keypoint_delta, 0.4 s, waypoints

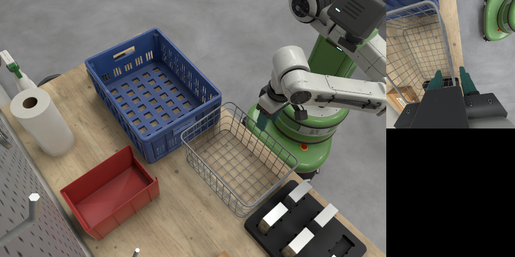R 219 782 520, -6 100 -5, 77 7 64, 43. Camera 971, 0 84 53, 100 0 0

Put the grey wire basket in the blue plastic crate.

R493583496509500504493499492
